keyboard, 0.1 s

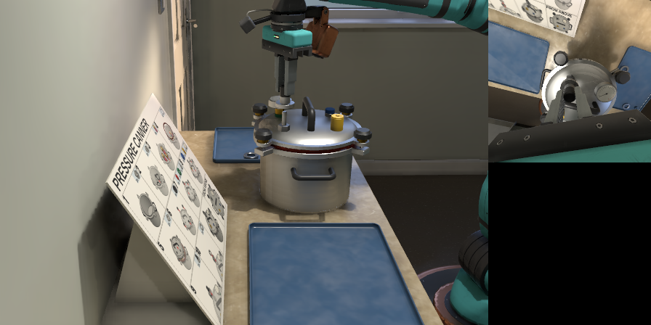R 86 308 1089, 1 100 0, -52 0 86, 21. Camera 1439, 0 40 92, 100 0 0

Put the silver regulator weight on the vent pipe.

> f1 x21
